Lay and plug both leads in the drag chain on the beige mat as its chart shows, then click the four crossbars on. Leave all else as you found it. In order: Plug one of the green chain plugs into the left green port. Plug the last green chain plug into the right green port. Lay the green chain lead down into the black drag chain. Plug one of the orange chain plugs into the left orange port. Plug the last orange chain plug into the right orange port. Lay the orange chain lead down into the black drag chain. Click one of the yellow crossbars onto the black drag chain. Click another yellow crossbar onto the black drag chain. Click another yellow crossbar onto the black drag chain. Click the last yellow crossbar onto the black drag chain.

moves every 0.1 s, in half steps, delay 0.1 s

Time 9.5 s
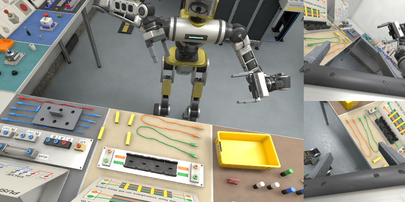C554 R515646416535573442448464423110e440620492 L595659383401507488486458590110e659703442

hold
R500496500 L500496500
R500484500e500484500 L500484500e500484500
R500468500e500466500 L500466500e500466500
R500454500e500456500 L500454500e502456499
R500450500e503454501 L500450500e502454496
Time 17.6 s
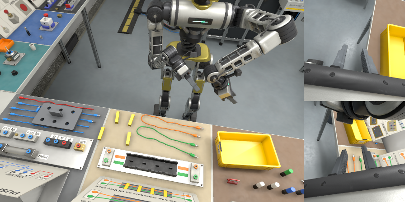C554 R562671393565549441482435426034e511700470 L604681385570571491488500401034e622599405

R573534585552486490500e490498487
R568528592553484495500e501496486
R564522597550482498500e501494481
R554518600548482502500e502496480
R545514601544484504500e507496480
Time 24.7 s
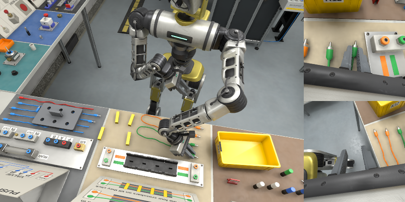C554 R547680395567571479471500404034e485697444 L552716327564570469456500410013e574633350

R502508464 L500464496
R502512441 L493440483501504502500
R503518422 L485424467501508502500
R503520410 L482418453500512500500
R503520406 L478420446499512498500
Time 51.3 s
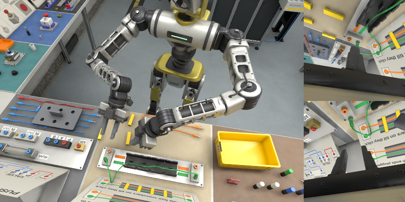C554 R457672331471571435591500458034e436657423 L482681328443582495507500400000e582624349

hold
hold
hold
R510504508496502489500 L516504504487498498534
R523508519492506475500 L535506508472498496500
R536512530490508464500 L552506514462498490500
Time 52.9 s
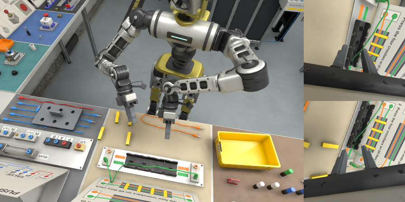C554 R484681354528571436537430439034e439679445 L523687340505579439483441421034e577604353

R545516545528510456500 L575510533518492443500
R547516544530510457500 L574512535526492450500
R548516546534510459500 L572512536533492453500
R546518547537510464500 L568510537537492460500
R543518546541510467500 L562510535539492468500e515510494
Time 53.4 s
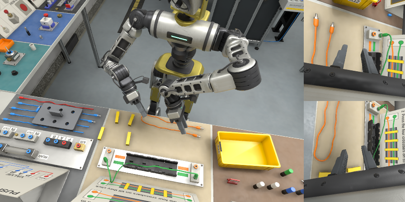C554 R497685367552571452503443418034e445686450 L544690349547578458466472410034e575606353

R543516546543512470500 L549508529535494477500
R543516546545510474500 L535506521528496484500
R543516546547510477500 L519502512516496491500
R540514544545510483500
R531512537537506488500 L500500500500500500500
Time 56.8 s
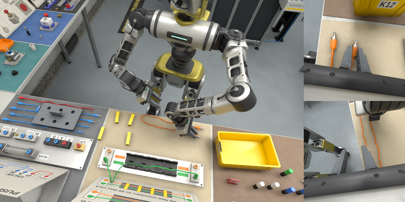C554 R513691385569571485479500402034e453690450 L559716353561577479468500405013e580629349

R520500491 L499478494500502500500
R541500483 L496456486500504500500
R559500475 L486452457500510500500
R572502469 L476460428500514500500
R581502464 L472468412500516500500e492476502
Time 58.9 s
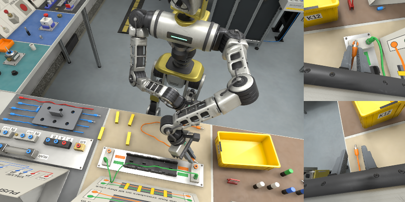C554 R561702365569571483477500403034e485691429 L546698316553577464444500417013e578619350

R512550497
R511536498
R511528498
R511522496
R511520496
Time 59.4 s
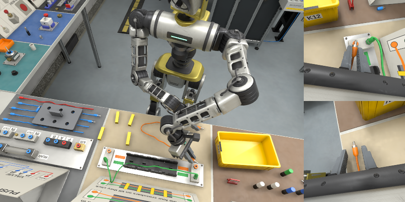C554 R564714364569571483476500403034e487692431 L546699316553577464444500417013e578619350

R506512499
hold
hold
R500502500500500500466
Re495498499
hold
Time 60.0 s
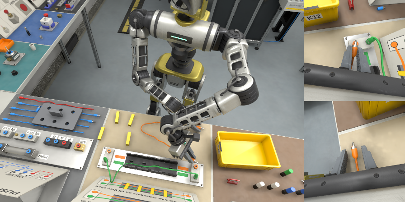C554 R565716364569571483476500403019e487692431 L546698316553577464444500417013e578619350

hold
hold
hold
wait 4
R500488500 L500498500
R499462498498500501500 L500496500498498501500
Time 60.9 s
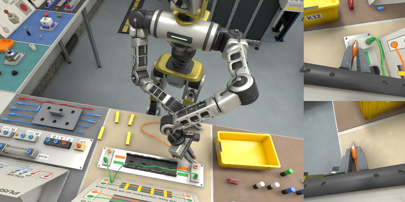C554 R565715364569571483476500403012e487692431 L546698316553577464444500417013e578619350

R492432498492500502500 L500478500493496504500
R480412498482496506500 L501450497484492509500
R468400498475494508500 L501426497479488512500e524452505
R463398496471492510500 L499416498477486516500e526444508
R461398497470492513500 L500412500475484517500e529446511
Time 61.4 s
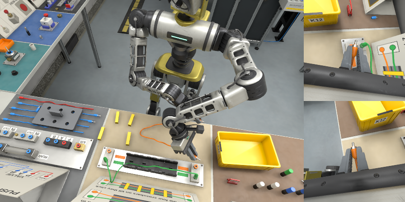C554 R559691363565571472480481404012e482688425 L546684316549576457452482414013e583609351

R463396496470492515500 L500412500476484519500e530450512
R456400496469492518500 L501414497475484521500
R447404496468492521500e462452455 L501416497473484525500
R435414496466490525500e451450459 L499426498472482528500
R418428495464488530500e440452473 L499440498471478533500
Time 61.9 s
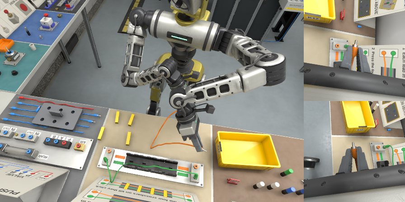C554 R545664362555571455494450414012e472677414 L546661315539574445473452416013e593597354

R402450495465488535500e427458490 L501458497471478538500
R393472496465488539500 L499476498471480542500
R387488497469488542500 L500492500473478546500
R384492496472488544500 L500496500476478546500
R384494496476488546500 L500496500482480548500
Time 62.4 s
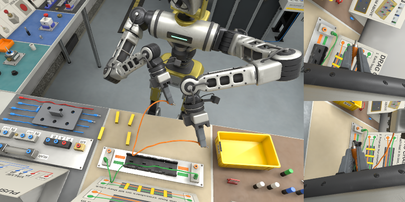C554 R515656362534571438527430434012e450668417 L546654315523571433515430431013e604597356

R385494498479490547500 L500496500483482550500
R383494499483490550500 L500496500485482550500e546514508
R383492499485488550500 L501496502489480553500
R384492501491488552500 L499496503492480553500
R384494501495490551500 L498498501496482553500
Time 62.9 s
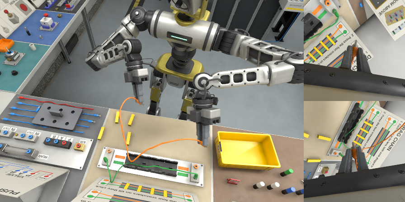C554 R483654362508571430565443450012e430658432 L546653315501568427559441446013e617602358

R384494501500490551500e451454554 L498496501499484554500
R384494501503490552500e456454556 L499494503502484555500
R388492503506488550500 L499496503505484553500
R391492504509488548500 L499496503509486551500
R404494503511492542500 L499496503508488546500
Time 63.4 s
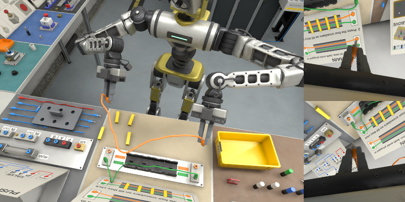C554 R452652362482571432589482458012e419647447 L546652316478565428588481456013e630611362

R425496502510494533500 L499498503510490536500
R452498501508496521500 L501500502507494524500
R479498500503498510500 L500500500
hold
hold
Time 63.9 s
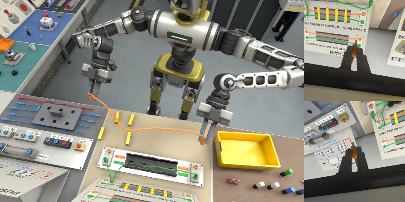C554 R441652363471571435592500460012e417644450 L546651316469564429592500460013e634614364

hold
hold
R500500500
hold
hold
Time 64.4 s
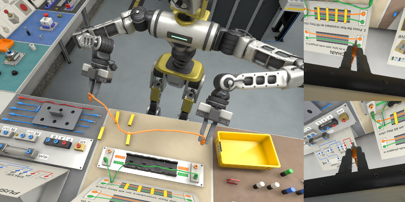C554 R441652363472571435592500460012e417644450 L546651316470564429592500460013e634614364

hold
B500500502
B500500512
B500500529
R503500498 L504500500500498500500 B500500545
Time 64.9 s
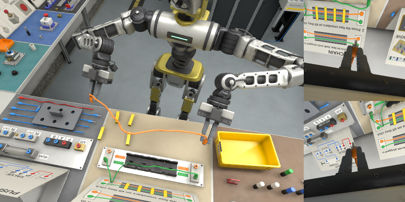C554 R444652359474571434593500464012e418644445 L551651317473564428593499464013e638614368

B500500557
B500500563
B500500564
B500500558
B500500547
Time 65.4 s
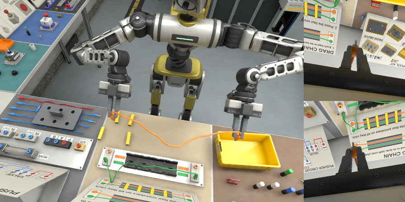C554 R470652338490571430599500486012e424644416 L584651322490564424599499487013e656614392

B500500533
B500500516
R497500502 L497500499
hold
hold
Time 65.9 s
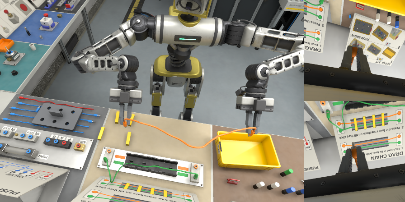C554 R477652334494571429600500492012e426644410 L591651325495564423600499493013e659614398

L500500500
Le498492501
hold
hold
hold
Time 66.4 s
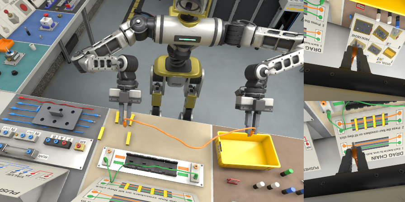C554 R477652334494571429600500492012e426644409 L591651325495564423600499493013e659613398

R480512502496502489500 L487512494498502513500
R456526505491504477500 L472524488496502525500
R434538506489506465500 L458536483495504535500
R423544508488506456500 L449544481498506543500
R419548508491506452500 L446548479502508550500
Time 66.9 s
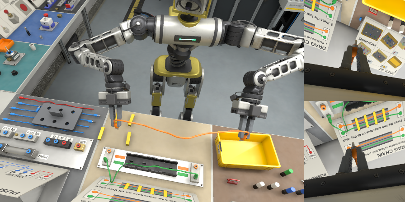C554 R464660336508565424596475489012e416642432 L583659321477559423597524490013e659619397

R420546510494504450500 L446546479504508551500
R433536509495502456500 L456538484506508543500
R446526506499502466500 L465530488509508534500
R453524507501502469500 L469526490508508530500e495516491
R456520505500500472500 L479524492507506528500e498512497
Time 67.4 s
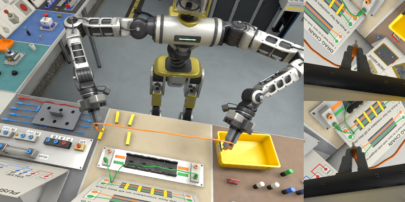C554 R447669338529556422580441488012e413626450 L571669317451550429580559487013e658627394

R461516504499500475500 L489518493508504525500e498516501
R465512504499500475500 L505512493507502524500e506516510
R468506505496500474500 L520504491504502523500
R484504500494498490500 L531504489499500510500
R505508493494496517500 L534506482492496486500
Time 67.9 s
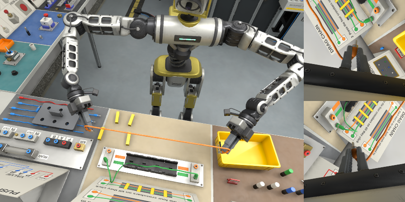C554 R438672339540547421567427490012e413625451 L573672315440543433566574487013e659630397

R522516490496492533500 L535510477487494470500
R525516488496490537500 L536508474488494463500
R527516487497490539500 L536508474489494462500
R530516487499490542500 L538510473490494459500
R533518485500486547500 L543510470491496452500
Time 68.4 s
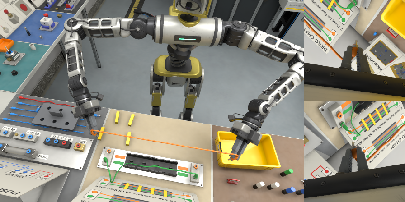C554 R445677336529557423589454499012e413631447 L582674308458552425587547484013e658627395

R537520483502482550500 L546510468496498449500e479466475
R537522483504480551500e509544455 L546512468498498450500e478462474
R532526484506482545500 L541516471500500453500
R528536484505484536500 L536524479504502463500
R517546485504488523500 L527528487503502477500
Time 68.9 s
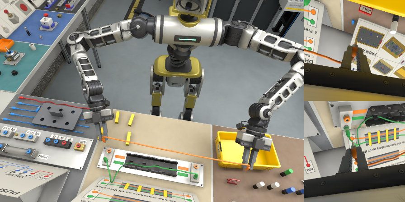C554 R454685331514569429599496515012e416643435 L594679300484563424598505483013e652620388

R506548487502494511500 L517532493501500490500
R500538493 L508526498
R501518497 L503512501
R500504500 L501502502500500500500
hold
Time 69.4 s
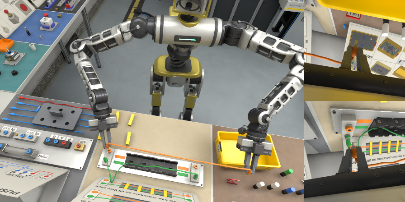C554 R455692329512570430598500517012e417648433 L596684299487564425598500483013e651622387

hold
R498502501
R496512505 L499506498
R492526507 L499512498
R496530505 L499514498
R498528501 L500514500500500500500
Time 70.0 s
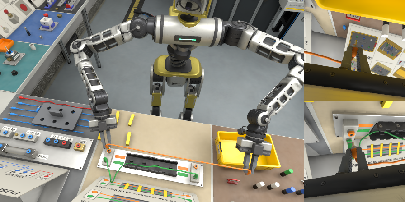C554 R454697330512570430598500517012e417648434 L596686299487564425598500483013e651623387

R500524500 L500514500
R498518501 L500512500
R498514501 L500508500
R500512500
R499510503
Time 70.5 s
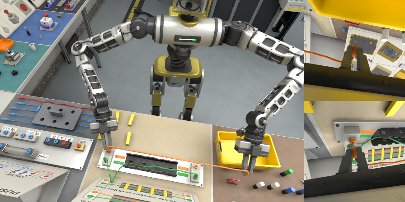C554 R454701330512570430598500517012e418650433 L596689299486564425598500483013e651625386

hold
hold
R499508503504500500500
R499514503
R498520504507502500500
R496526505507502500500
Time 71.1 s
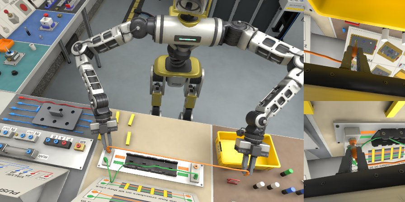C554 R454702330512570430598500517012e418651433 L596689299487564425598500483013e651625386

R495532507507502500500
R493538509
R494540510510502501500
R494536510513502502500
R494534510
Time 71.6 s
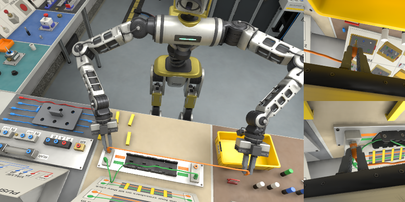C554 R454704330512570430599500517012e419652433 L596689299486564424598500482013e651625386

R495524507507500500500
R498512504505500501500
R499506503503500501500
R500500500
hold
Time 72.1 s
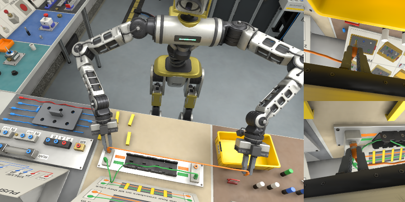C554 R454704330512570430599500517012e419652433 L596689299487564425598500483013e651625386

hold
R500498500500500500522
hold
hold
hold
